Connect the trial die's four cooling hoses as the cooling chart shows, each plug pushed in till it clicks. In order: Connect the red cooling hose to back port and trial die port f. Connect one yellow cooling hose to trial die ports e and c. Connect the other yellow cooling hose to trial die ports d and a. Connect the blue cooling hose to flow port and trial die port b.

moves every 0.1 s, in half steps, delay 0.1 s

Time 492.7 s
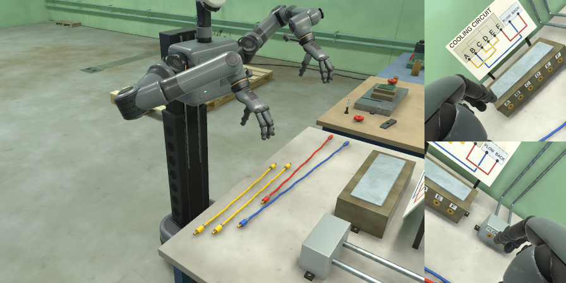C528 R533624502499600500568500427096t517487622i529606624m506607625r482607621e433598498 L601605581500600500431500572096t517513622i529394623m506393625r482393621e583562689

hold
Lm500502500
Lm500519499r501511502
Lm500544486r504542495
Li500501500m500556464r505564468
Lm500544457r504554450
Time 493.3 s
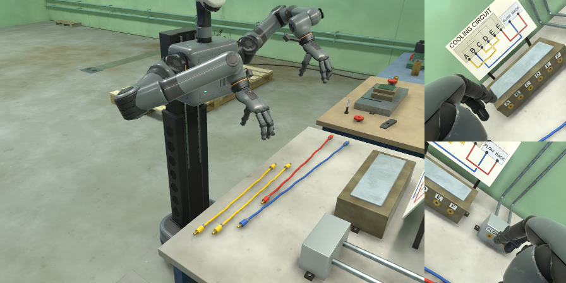C528 R533624502499600500568500427096t517487622i529606624m506607625r482607621e433598498 L601605581500600500431500572081t517513622i529394624m506435612r486434616e583562689

Lm500521467r501527455
hold
Lm500502493r500501492
Lm500500495r500500495
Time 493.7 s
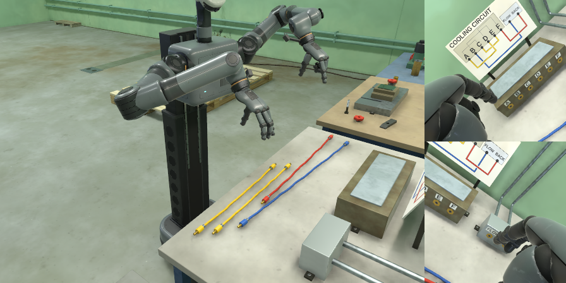C528 R533624502499600500568500427096t517487622i529606624m506607625r482607621e433598498 L601605581500600500431500572071t517513622i529395624m506456578r487461571e583562689

Rm500498500 Lr500499496
Rm500481499r501490501
Rm500456486r504458495
Ri500499500m500444464r505436468
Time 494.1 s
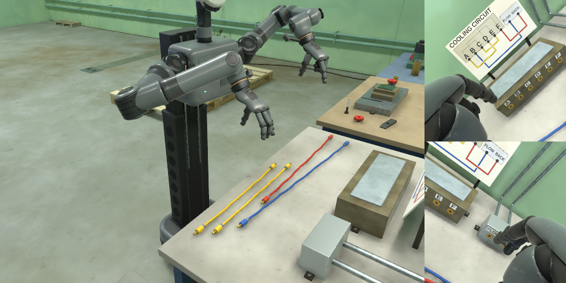C528 R533624502499600500568500427093t517487622i529606624m506587623r483593622e433598498 L601605581500600500431500572071t517513622i529395624m506456575r487460567e583562689

Rm500456457r504446448
Rm500479467r501474452
hold
Rm500498493r500500492
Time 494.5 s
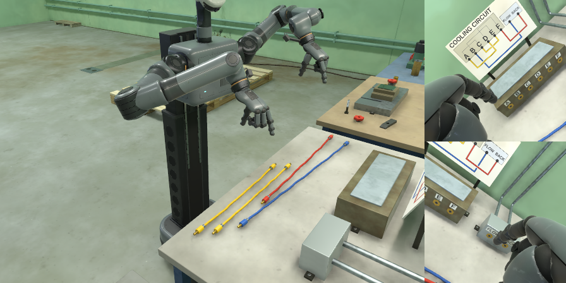C528 R533624502499600500568500427071t517487622i529605624m506544580r487540569e433598498 L601605581500600500431500572071t517513622i529395624m506456575r487460567e583562689

Rm500500495r500500497
hold
R505502504502500497500
R511506512509502492500e502502501
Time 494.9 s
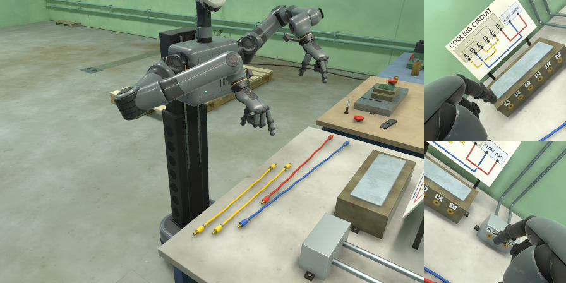C528 R534624503500600501568500427071t517487622i529605624m506544575r487540567e433598498 L601605581500600500431500572071t517513622i529395624m506456575r487460567e583562689

R518508516516504487500e496500502
R524510524521504483500e496504502
R529512531527506478500e495508503
R534512537534508473500e493508505
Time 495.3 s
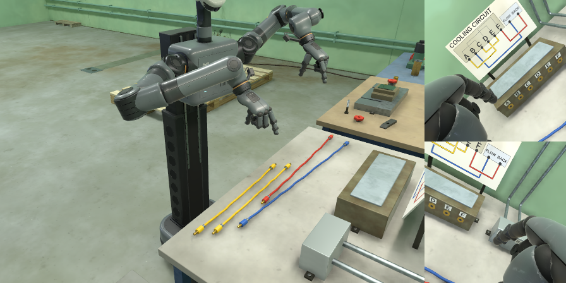C528 R539626508513598516565503424071t517487622i529605624m506544575r487540567e432599498 L601605581500600500431500572071t517513622i529395624m506456575r487460567e583562689

R539508541541512471500e495508503
R542504546549516467500e489510504
R544498548557518466500e486510504
R544490545564522464500e485512506
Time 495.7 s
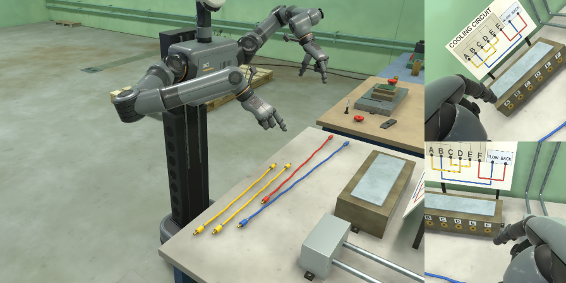C528 R549627519538581545559517421071t517487622i529605624m506544575r487540567e431601499 L601605581500600500431500572071t517513622i529395624m506456575r487460567e583562689

R543480539573528463500e487518507
R541474532581530462500e488516508
R536466519588534463500e485514509
R531460499594536465500e481510508
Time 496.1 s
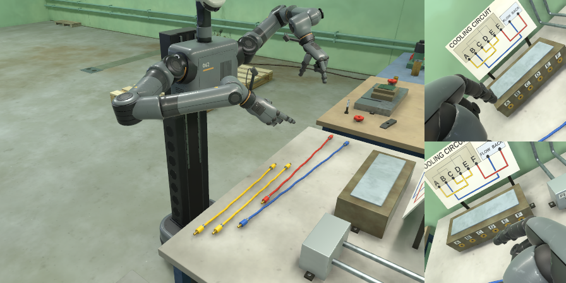C528 R560619527568531567550547427071t517487622i529605624m506544575r487540567e428604500 L601605581500600500431500572071t517513622i529395624m506456575r487460567e583562689

R523460480599540466500e487514510
R517464460601542465500e484518510
R507470439604544462500e484516510
R493482418605546464500e483514512
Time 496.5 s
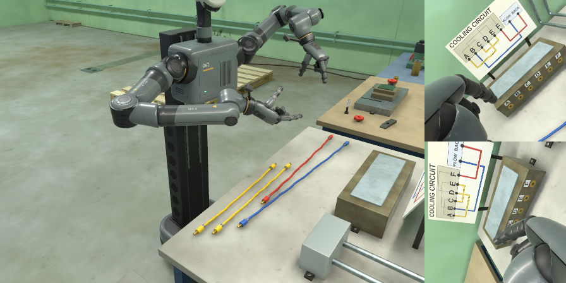C528 R564609518585466540549578461071t517487622i529605624m506544575r487540566e425607502 L601605581500600500431500572071t517513622i529395624m506456575r487460567e583562689

R479496404604546462500e483516512
R466512394599548461500e484512510
R451528387595548461500e483512512
R439542388590550457500e483514512
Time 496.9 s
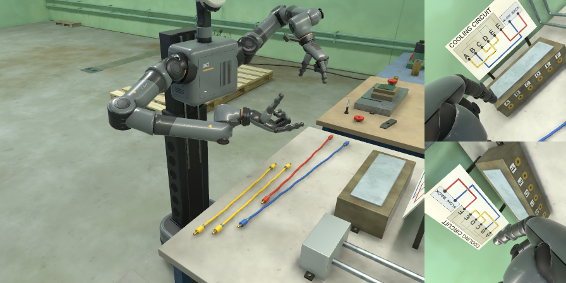C528 R557610493572437472566575501071t517487622i529605624m506544575r487540566e421610505 L601605581500600500431500572071t517513622i529395624m506456575r487460567e583562689

R426556393583552456500e487512510
R416566403575552457500e486514512
R408572417566550458500e486510512
R402574430556550458500e486510512
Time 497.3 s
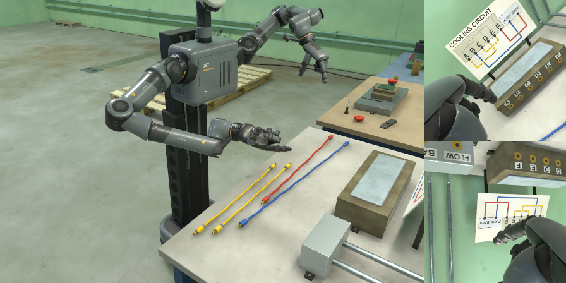C528 R538624470531452418589546507071t517487622i529605624m506544575r487540566e418612507 L601605581500600500431500572071t517513622i529395624m506456575r487460567e583562689

R401572442547550460500e487510510
R405568455539546464500e490510510
R409562466530544468500e491510508
R416554477525540471500e494508508
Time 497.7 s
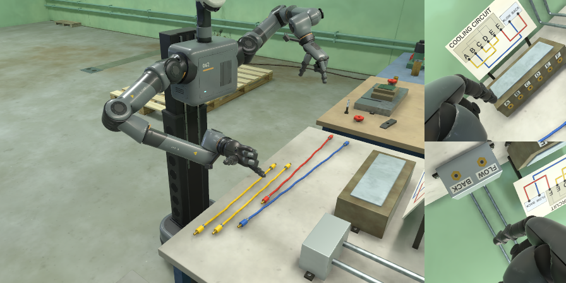C528 R515639459490476403597520485071t517487622i529605624m506544575r487540566e415613509 L601605581500600500431500572071t517513622i529395624m506456575r487460567e583562689

R427546486519534476500e495506506
R438538492512530482500e496506505
R450530496508524486500e496508505
R464520497506518489500e498506503
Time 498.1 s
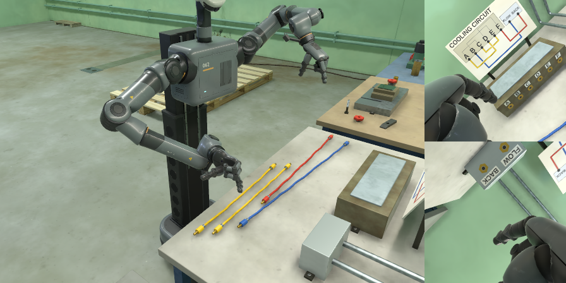C528 R500648457466490406593508465071t517487622i529605624m506544575r487540566e414614511 L601605581500600500431500572071t517513622i529395624m506456575r487460567e583562689

R478510498503510492500e499502502
R490504500
R499502502500502500500
hold
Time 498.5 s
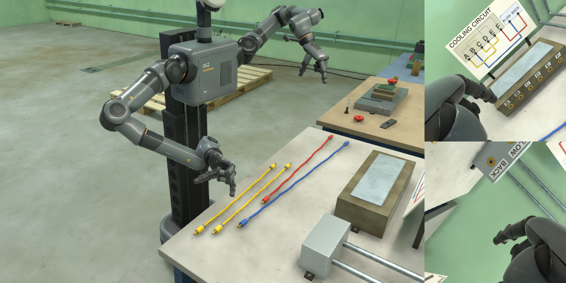C528 R497650457462492408592506461071t517487622i529605624m506544575r487540566e414615511 L601605581500600500431500572071t517513622i529395624m506456575r487460567e583562689

hold
hold
B500500502
B500500507
B500500514
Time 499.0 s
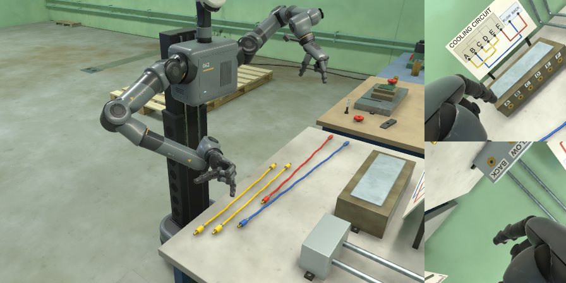C528 R498650457462492408592506461071t517487622i529605624m506544575r487540566e414615511 L601605582500600500431500572071t517513622i529395624m506456575r487460567e583562689

B500500521
L500500503 B499500527
B499500532
B499500538
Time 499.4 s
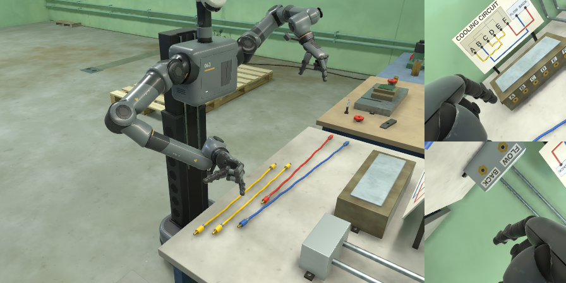C528 R509650458468492406594506467071t517487622i529605624m506544575r487540566e423615506 L604605590500600500426500567071t517513622i529395624m506456575r487460567e577562697

R502500501 B499500543
R503500500 L502500501 B499500549
B499500553
B499500558
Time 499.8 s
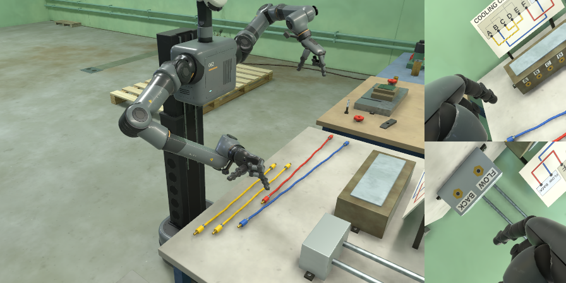C528 R531650464481492402598506481071t517487622i529605624m506544575r487540566e440615499 L606605608500600500417500556071t517513622i529395624m506456575r487460567e564562711

B499500562
B499500567
B499500571
R502500501 B499500574
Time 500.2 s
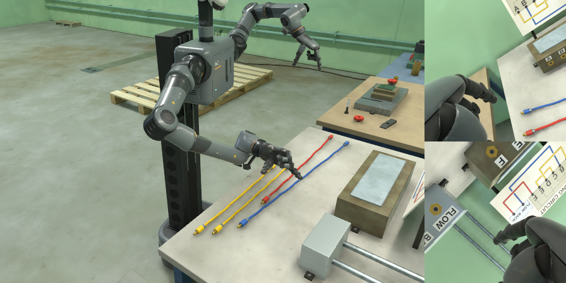C528 R560650477500492400600506500071t517487622i529605624m506544575r487540566e465615493 L606605633500600500408500539071t517513622i529395624m506456575r487460567e544562726

L500500503 B499500577
B499500579
R499498502 B498500582
B498500584
